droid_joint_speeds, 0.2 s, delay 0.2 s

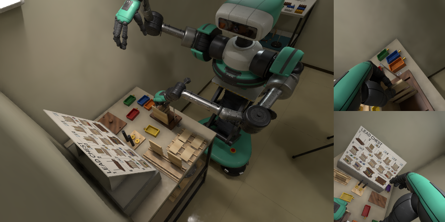R joints 132 50 -60 84 -97 115 -148, 472 -282 1299, 0 0 -100, 100 0 0, 96, tips 15 -12 123, 21 106 124, 4 106 125, -13 107 122, -28 104 102. L joints 91 6 -80 87 86 -59 -9, 437 -205 915, 1 -5 -100, -5 100 -5, 0, tips 16 -42 124, 16 -56 125, 7 -45 62, -10 -43 55, -22 -42 50. Torso joints 191. Base. Camera 862 297 1672, -41 -48 -78, -67 74 -9

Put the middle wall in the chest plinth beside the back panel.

[0.00, 0.00, 0.00, 0.00, 0.00, 0.00, 0.00, 0.00, 0.000, 0.000, 0.000, 0.000, 0.000, 0.000, 0.000, 0.000, 0.000, 0.000, 0.000, 0.000, 0.000, 0.000, 0.000, -0.01, 0.01, 0.00, 0.01, -0.01, 0.01, 0.00, 1.00, 0.000, 0.000, 0.000, 0.000, 0.000, 0.000, 0.000, 0.000, 0.000, 0.000, 0.000, 0.000, 0.000, 0.000, 0.000, 0.000, 0.000, 0.000, 0.00]
